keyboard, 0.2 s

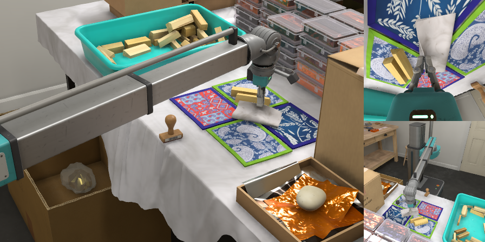R 225 840 1459, 1 100 0, -43 0 -91, 1. Camera 888, 0 53 85, 100 1 0

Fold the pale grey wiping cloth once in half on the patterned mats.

> d1 w3 i1 l1 x1
